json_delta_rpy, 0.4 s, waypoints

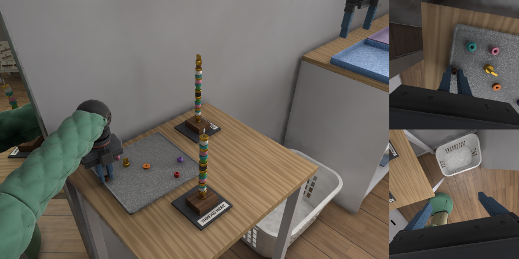R 594 -440 363, 0 0 -100, 0 -100 0, 110. L 812 311 24, 0 0 -100, 0 -100 0, 15. Base. Camera 106 528 712, 64 -49 -60, -60 -80 1

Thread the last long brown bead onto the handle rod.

{"right": {"position": {"x": 0.1, "y": -0.2, "z": -0.1}, "rotation": {"roll": 0.1, "pitch": 0.0, "yaw": 0.0}}, "left": {"position": {"x": 0.2, "y": -0.3, "z": 8.9}, "grip": 0.11}}
